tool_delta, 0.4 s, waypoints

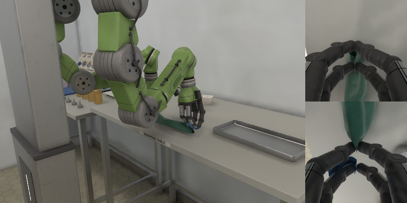R 145 381 1016, 13 99 -7, 78 -6 62, 0, tips 18 -7 148, 18 9 148, -18 7 148, -18 -8 148. L -16 384 1224, 0 100 9, 78 -6 62, 0, tips 18 2 147, 18 -8 148, -18 -9 148, -18 6 148. Base. Camera 1321, -1 27 96, 100 4 0

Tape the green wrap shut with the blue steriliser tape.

R501523501504500499500t500511495i500485494m500486494r500514494 L501523501504500500501t500484491i500524487m500523488r500476487 B500500500
